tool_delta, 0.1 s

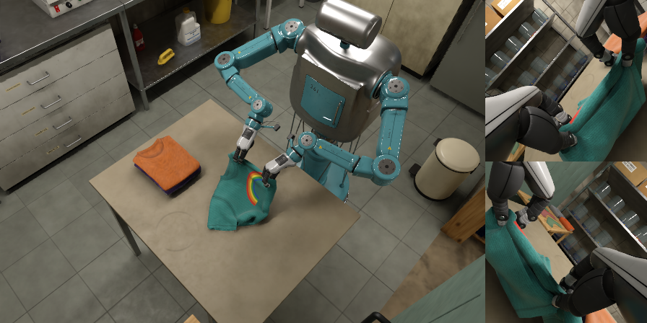R 23 1253 890, -21 95 -21, -47 -29 -83, 1, tips 16 38 125, 21 55 126, 5 55 126. L 130 1253 787, -21 95 -21, 84 29 47, 0, tips 13 -41 124, 22 -54 125, 3 -54 126. Base. Camera 1381, 2 82 57, 100 -2 0

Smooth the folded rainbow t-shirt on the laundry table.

R508472513504501500499t502532484i498476489m500489494 L508528513496501500500t506469484i497518491m502512494 B500500500
